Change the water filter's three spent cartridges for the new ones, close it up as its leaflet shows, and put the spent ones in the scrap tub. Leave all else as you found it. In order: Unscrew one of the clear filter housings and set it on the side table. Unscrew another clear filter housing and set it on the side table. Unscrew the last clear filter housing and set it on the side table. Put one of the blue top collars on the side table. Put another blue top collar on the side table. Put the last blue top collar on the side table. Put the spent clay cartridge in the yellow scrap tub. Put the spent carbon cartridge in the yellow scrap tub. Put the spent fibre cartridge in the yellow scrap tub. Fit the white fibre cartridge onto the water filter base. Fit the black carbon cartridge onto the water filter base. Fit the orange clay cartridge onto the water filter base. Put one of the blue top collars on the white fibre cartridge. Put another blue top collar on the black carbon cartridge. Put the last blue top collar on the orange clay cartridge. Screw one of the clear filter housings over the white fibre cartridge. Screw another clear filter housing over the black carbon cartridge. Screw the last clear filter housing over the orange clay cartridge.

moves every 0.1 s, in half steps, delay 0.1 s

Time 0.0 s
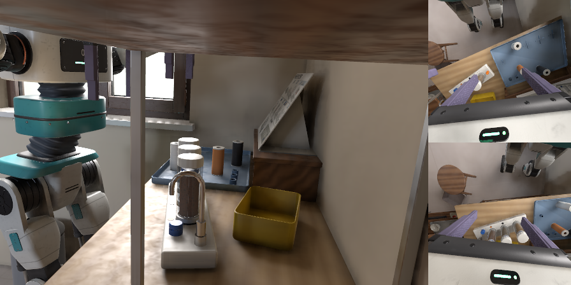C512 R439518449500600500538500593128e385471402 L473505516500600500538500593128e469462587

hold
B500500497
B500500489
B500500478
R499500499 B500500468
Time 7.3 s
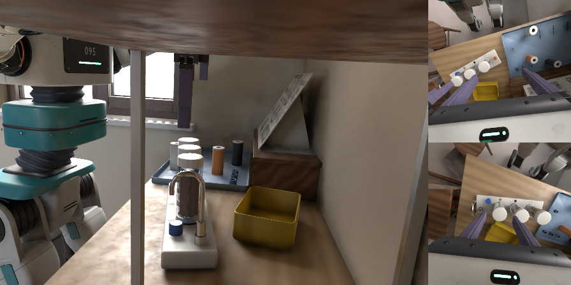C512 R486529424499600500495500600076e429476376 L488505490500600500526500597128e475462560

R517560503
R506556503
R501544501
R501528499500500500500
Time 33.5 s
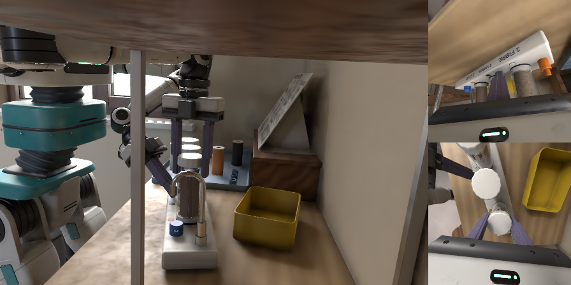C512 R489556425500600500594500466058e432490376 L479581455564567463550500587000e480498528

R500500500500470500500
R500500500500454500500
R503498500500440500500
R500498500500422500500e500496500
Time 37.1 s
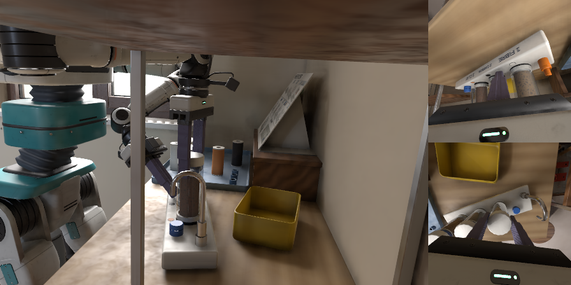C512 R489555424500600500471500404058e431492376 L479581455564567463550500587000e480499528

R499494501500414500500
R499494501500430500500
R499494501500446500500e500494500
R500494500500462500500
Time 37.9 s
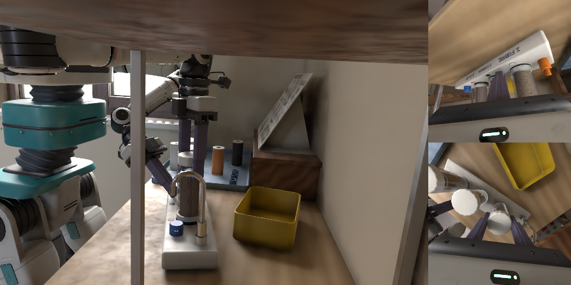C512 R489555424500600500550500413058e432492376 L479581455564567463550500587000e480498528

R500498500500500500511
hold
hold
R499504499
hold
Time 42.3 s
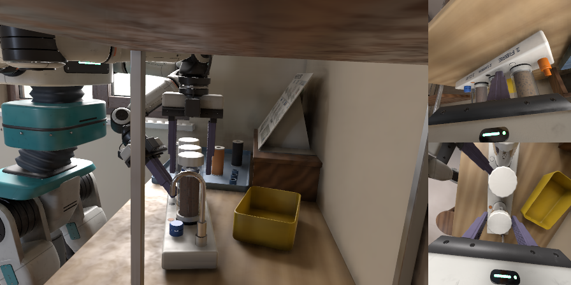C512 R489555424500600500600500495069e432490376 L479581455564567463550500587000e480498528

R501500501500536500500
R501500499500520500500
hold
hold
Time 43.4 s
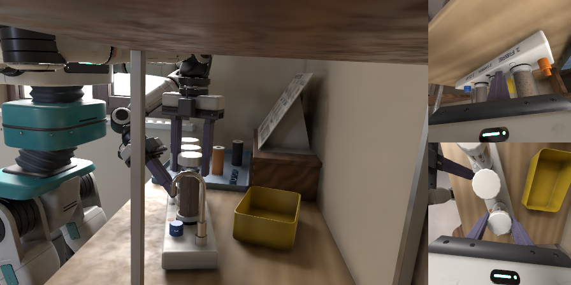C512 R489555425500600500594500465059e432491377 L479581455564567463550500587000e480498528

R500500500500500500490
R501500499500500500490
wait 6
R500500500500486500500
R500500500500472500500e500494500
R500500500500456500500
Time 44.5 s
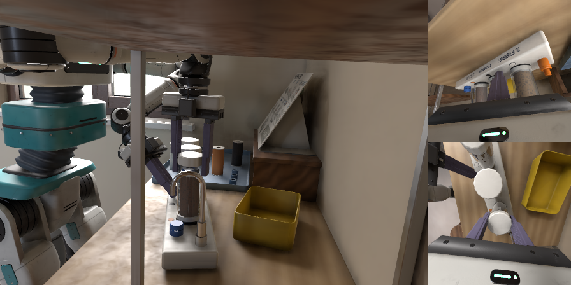C512 R489555425500600500596500472058e432491376 L479581455564567463550500587000e480498528

R501500501500442500500
R503498500500426500500
R503498500500414500500
R503496500500410500500e501496501
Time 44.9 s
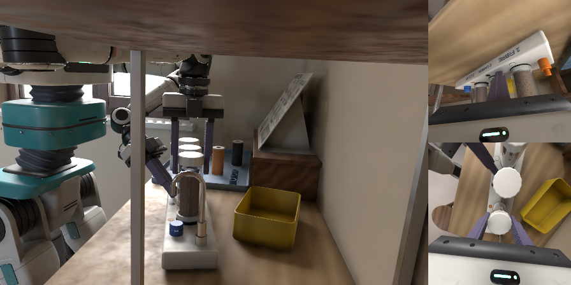C512 R489555425500600500598500520058e432490376 L479581455564567463550500587000e480498527

R503496500500412500500 Le500510503
R503496500500422500500e501496501
R503494500500434500500
R503494500500450500500
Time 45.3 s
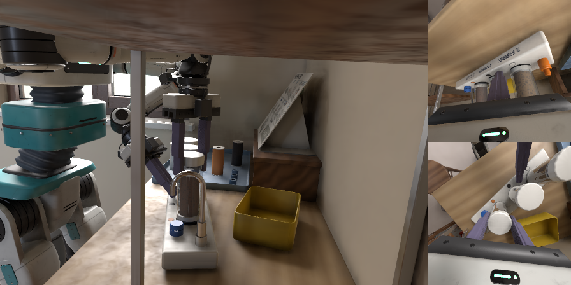C512 R489555424500600500568500573058e431491376 L479581455564567463550500587000e480499528

R503494500500466500500
R503494500500482500500
hold
hold
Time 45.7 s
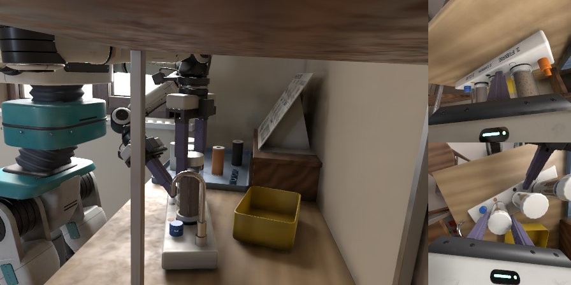C512 R489555424500600500550500587058e431491376 L479581455564567463550500587000e480498528

R503494500500488500500
R503494500500472500500
R503494500500456500500
R503494500500444500500
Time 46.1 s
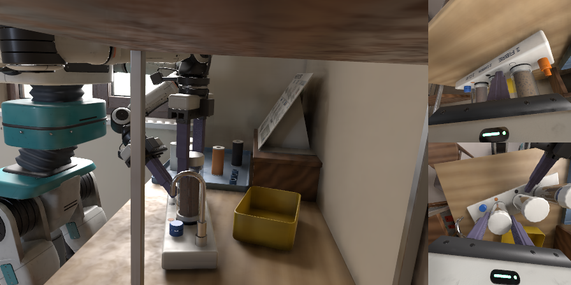C512 R489555424500600500537500593058e431491376 L479581455564567463550500587000e480498528

R503494500500428500500e501492501 Le500504500
R503494500500414500500
R503494500500408500500
R503494500500408500500
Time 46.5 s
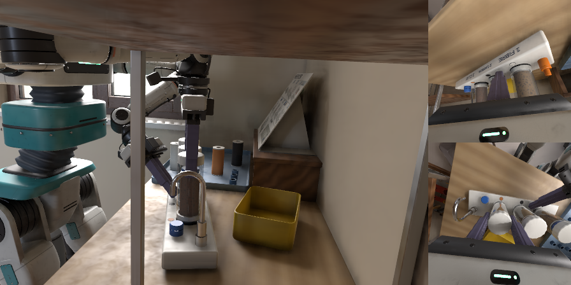C512 R489555424500600500480500598058e431491376 L479581455564567463550500587000e480499528

R503494500500408500500
R501494501500408500500e503494503
R501494501500408500500
R501494501500408500500
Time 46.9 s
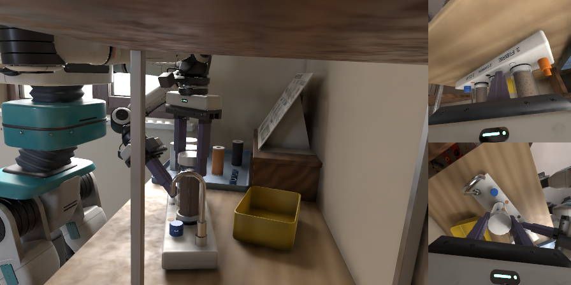C512 R489555424500600500422500562058e431491376 L479581455564567463550500587000e480498528

R501494501500408500500
R500494503500410500500e501494501 Le500504500
R501494501500420500500
R501494501500434500500
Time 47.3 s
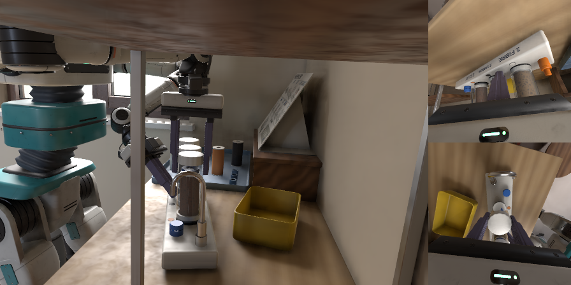C512 R489555424500600500400500500058e431491376 L479581455564567463550500587000e480498528

R500494503500452500500
R500500500500466500500
R500504497500482500500
hold
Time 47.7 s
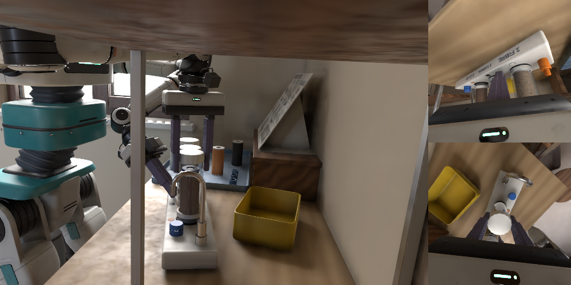C512 R489554424500600500406500466058e432491376 L479581455564567463550500587000e480499528

hold
hold
R500492500
R500480500
R500464500
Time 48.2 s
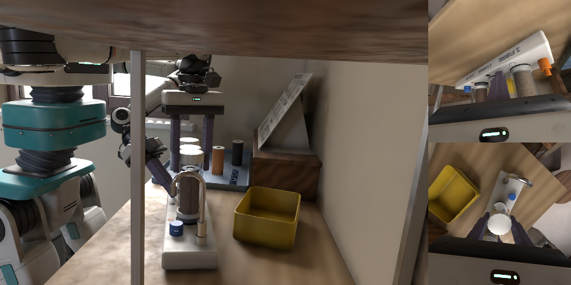C512 R489553424500600500406500466058e431491376 L479581455564567463550500587000e480499528

R500450500
R500444500
R500444500e501470504
R500446500
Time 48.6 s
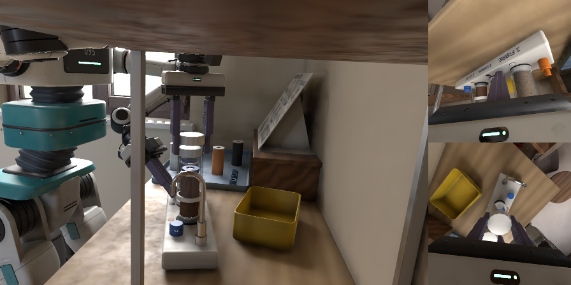C512 R489542424500600500406500466058e432487377 L479581455564567463550500587000e480499528

R500446500
R500448500
R501446499e501468510
R501444499e497458511
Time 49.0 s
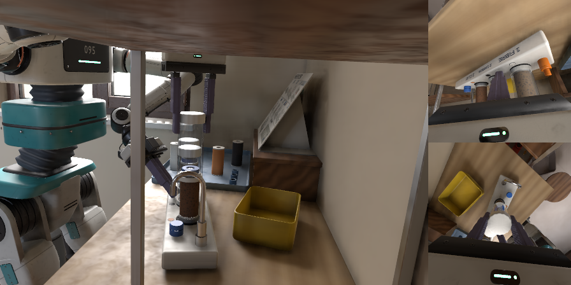C512 R489530424500600500406500466058e432481378 L479581455564567463550500587000e480498528

R500446500e496454510
R500450500
R500458497500504500500e493464507
R494476492500510500500
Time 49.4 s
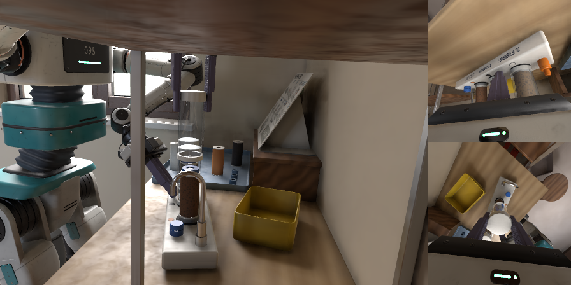C512 R489519424500600500406500466058e431472380 L479581455564567463550500587000e480498528

R489490486500514500500e483482489
R482498479500520500500
R476500476500526500500
R470502473499530501500
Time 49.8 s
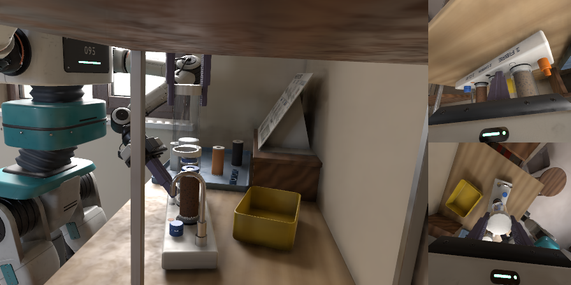C512 R485517421501600500402501479058e428468378 L479581455564567463550500587000e480498528

R470500470500532503500
R469500469501534501500
R469500469500534500500
R469500469500534500500e463496475
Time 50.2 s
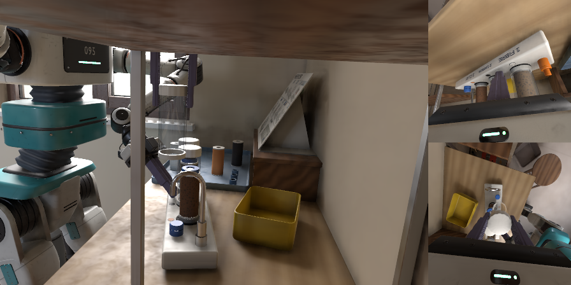C512 R478517414500600500400500504058e421469372 L479581455564567463550500587000e480498528

R469500469499534501500
R469500469500532503500
R470500468501532501500
R470500468500534500500
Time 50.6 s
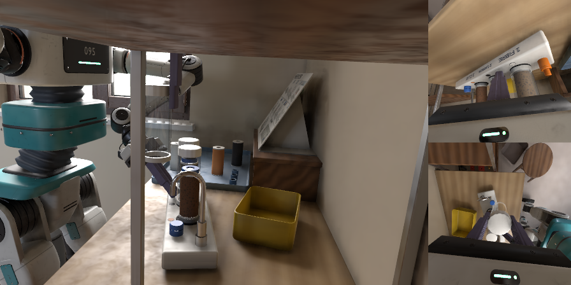C512 R471517407500600500404500529058e413469366 L479581455564567463550500587000e480498528

R470500470500534500500
R470500470499532501500
R472500469499532501500
R472500469500534500500
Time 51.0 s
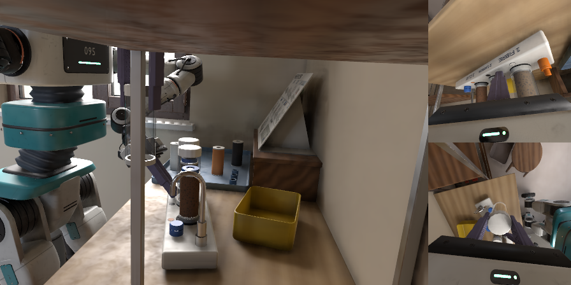C512 R465517401500600499415500552058e406470361 L479581455564567463550500587000e480498528

R470500470501534501500
R470500470501532501500
R470500468500532500500e462502487
R470498468499534501500
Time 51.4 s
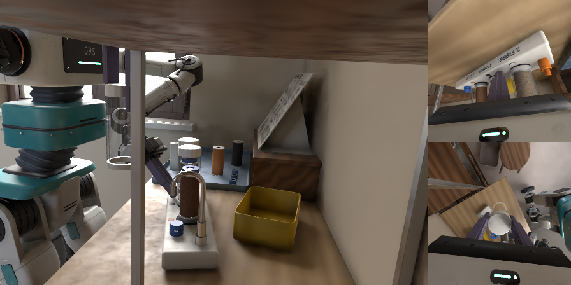C512 R459517395500600500429500570058e398473358 L479581455564567463550500587000e480498528

R470500470499534501500
R473510473500530500500
R474522475501526501500
R479536479501520501500
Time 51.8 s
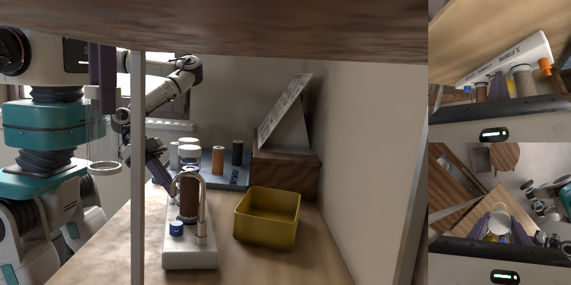C512 R451518388500600500450500587058e389474355 L479581455564567463550500587000e480498528

R484548485499516501500
R490566490499512501500
R493582493500506500500
R496592496
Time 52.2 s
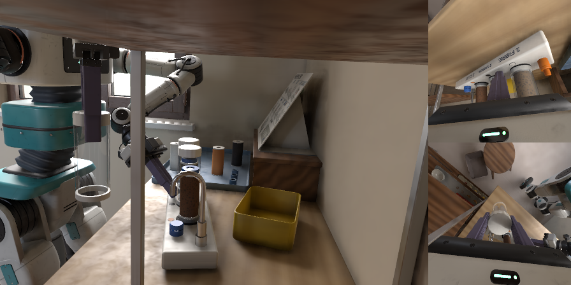C512 R448531385499600499460500592058e384480353 L479581455564567463550500587000e480498528

R497596500
R499596501
R499590501
R500576500
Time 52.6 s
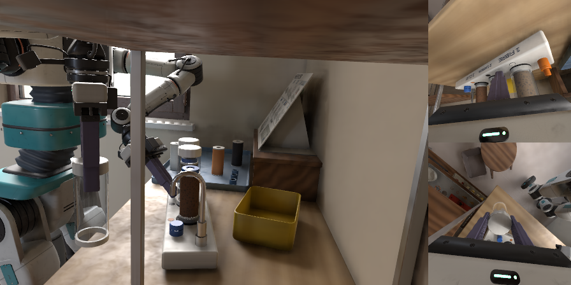C512 R447552385499600500460500592058e380486352 L479581455564567463550500587000e480498528

R501562499
R503546497
R503530500
R501518501
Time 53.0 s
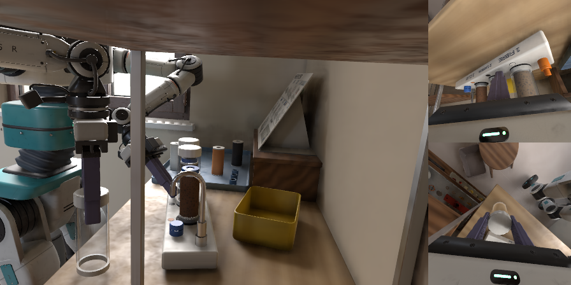C512 R447565384499600500460500592058e380490352 L479581455564567463550500587000e480498528

R500510500
R501504499500502500500
hold
R500500500
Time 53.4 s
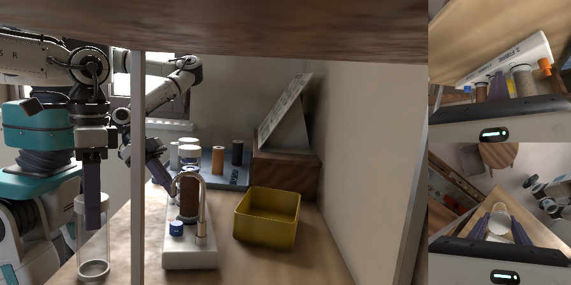C512 R448567384500600500461500592058e381491352 L479581455564567463550500587000e480498528

hold
hold
R503502500
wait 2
R500500500
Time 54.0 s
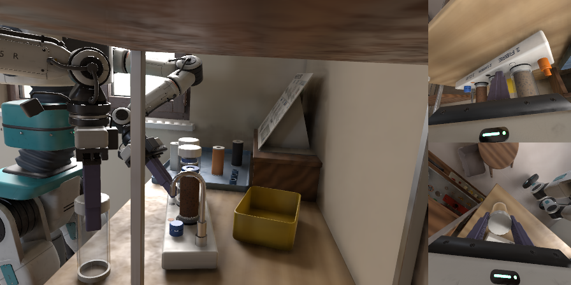C512 R448567384500600500461500592058e381491352 L479581455564567463550500587000e480498528

hold
hold
R500500500500500500515
R500500500500500500514
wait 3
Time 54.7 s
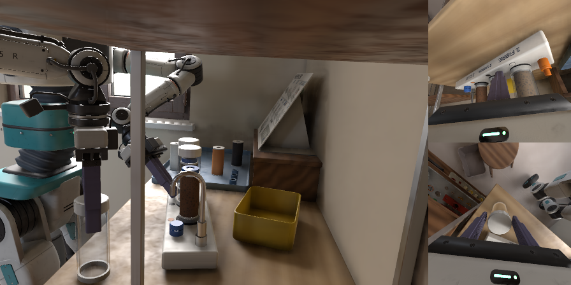C512 R447567384500600500461500592073e381491352 L479581455564567463550500587000e480498528

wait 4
R501494499
R500482500
R500464500e499486501
R503446500
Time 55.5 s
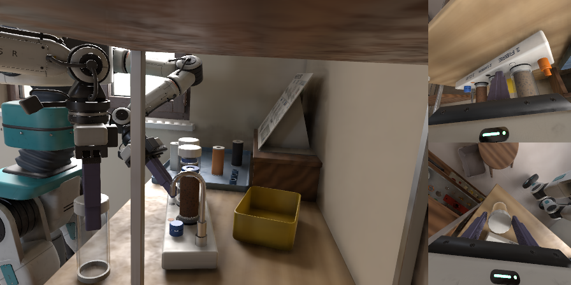C512 R447565384500600500461500592072e380490352 L479581455564567463550500587000e480498528

R503430500
R501420501
R506424508500504500500
R510438516500510500500
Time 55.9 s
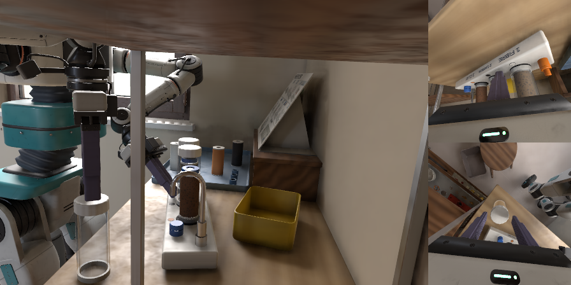C512 R448553385500600500461500592072e380487352 L479581455564567463550500587000e480498528

R516456524500514503500
R520474531500518503500
R527488538500522500500e541478510
R531496545500528500500
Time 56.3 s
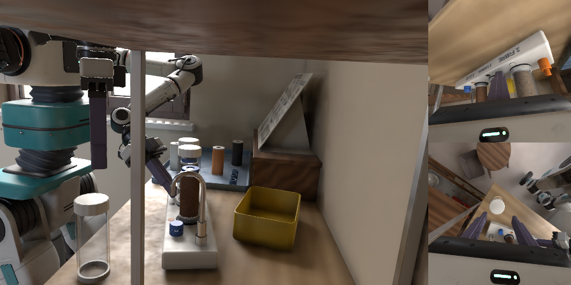C512 R451540390499600499471500596072e386483353 L479581455564567463550500587000e480498528

R533500549500532500500
R534502551500532500500
R536502552501532499500
R536500552501532499500
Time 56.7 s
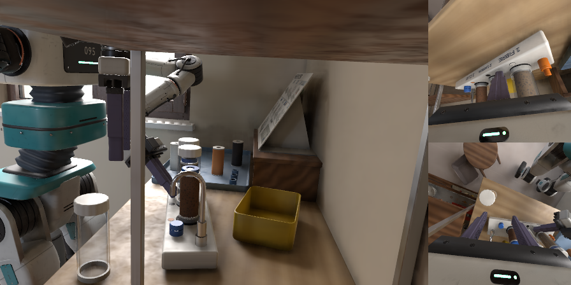C512 R457539400499600499493501600072e398479356 L479581455564567463550500587000e480498528

R534498554501532499500e552480527
R536498555501532499500
R536496555500534500500
R536498555501534501500
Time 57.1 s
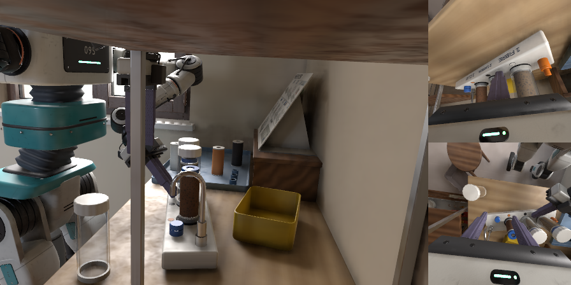C512 R465539412500600500518500598072e410475362 L479581455564567463550500587000e480498528

R536498555501532499500
R537498554501532499500
R536498552500532500500e544484541
R536498552500532500500
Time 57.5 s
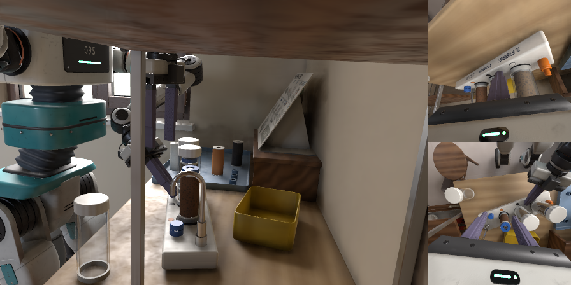C512 R473538424499600500542500591072e421473370 L479581455564567463550500587000e480498528

R536498555501532499500
R536498555501532499500
R533498552501530499500
R531498548501528499500
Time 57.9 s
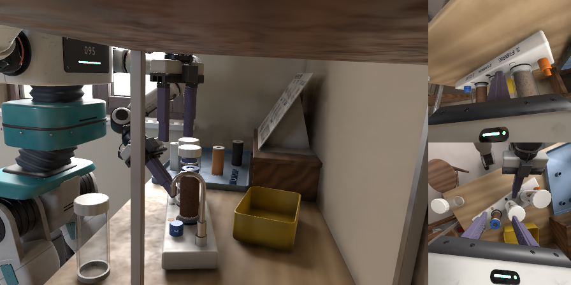C512 R480538436499600500563501577072e431470380 L479581455564567463550500587000e480498528

R526502539500524500500
R517508531500518500500e517494531
R513522521501512499500
R510530513501508499500
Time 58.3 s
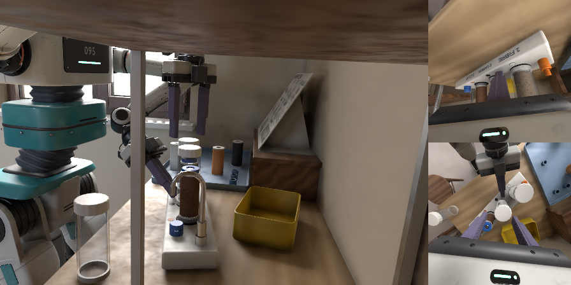C512 R486538445499600500576501564072e437469389 L479581455564567463550500587000e480499528

R506530506
R501524501
R501512499
R501504499
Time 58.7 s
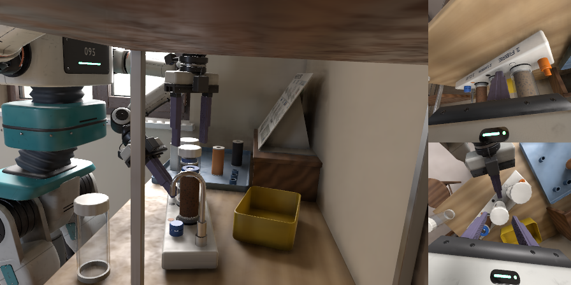C512 R487544447499600501579500562072e438472390 L479581455564567463550500587000e480499528

hold
hold
R501506499500500500503
R501514499
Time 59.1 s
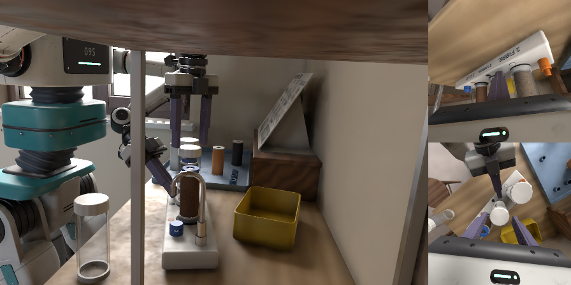C512 R487545447500600501579500562072e438472390 L479581455564567463550500587000e480499528

R501526499
R500536500
R500540500500500500495
R501538501
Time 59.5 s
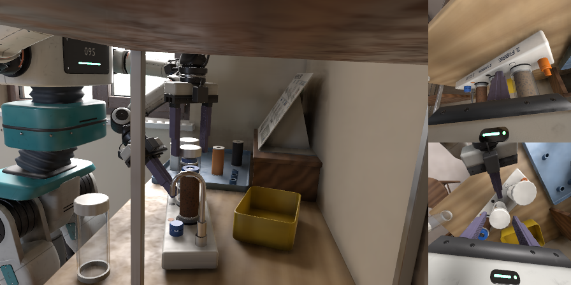C512 R487551447500600500579500562075e439475389 L479581455564567463550500587000e480499528

R503530500
R501520499500500500505
hold
hold
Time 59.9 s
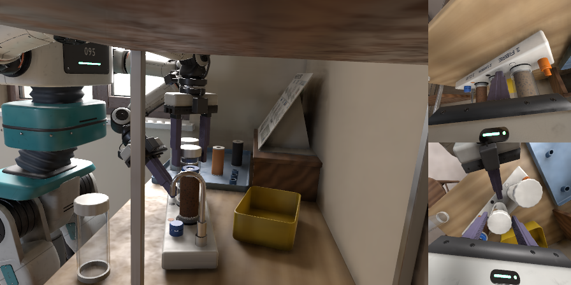C512 R487556447499600501579500562070e440478389 L479581455564567463550500587000e480499528

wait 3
R501500499500500500460
R501502499500500500460
R501502499500500500460
R500502500500500500460
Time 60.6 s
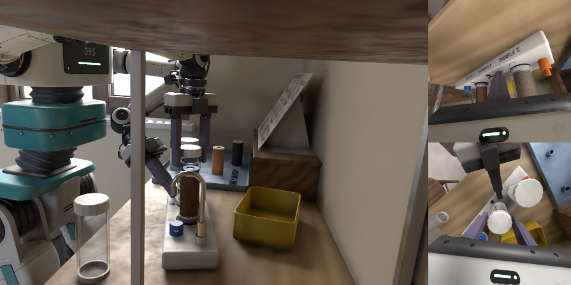C512 R487556447500600501579500562059e440478389 L479581455564567463550500587000e480499528

R501500501500500500490
R501500501500500500490
R501500501500500500490
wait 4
R500500500500490500500
R500500500500478500500e501494501
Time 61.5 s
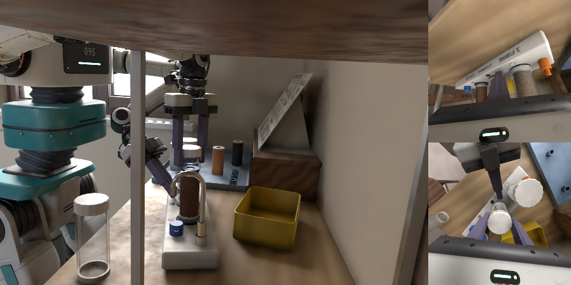C512 R487556447500600500578500562058e440478389 L479581455564567463550500587000e480499528

R500500500500462500500
R501500501500450500500
R501500501500438500500
R501500501500426500500
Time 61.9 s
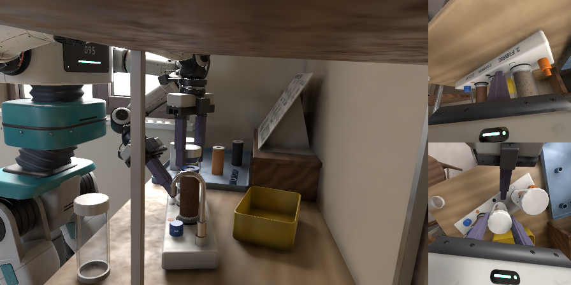C512 R487556447500600500555500583058e440478389 L479581455564567463550500587000e480498528

R501500501500414500500e500504500
R501500499500404500500
R501500499500398500500
R501500499500398500500e500506497
